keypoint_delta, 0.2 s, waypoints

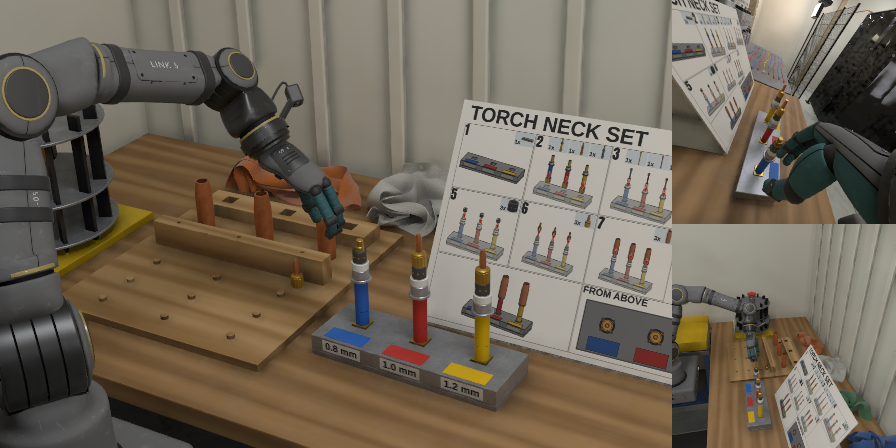R -45 630 1273, 24 96 16, 55 0 -83, 30, tips 13 18 104, 18 61 105, 3 60 105. Base. Camera 792, -2 45 89, 100 5 0

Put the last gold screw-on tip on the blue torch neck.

R494518539467507481474507498t500500500i500500500m500500500 B500500500
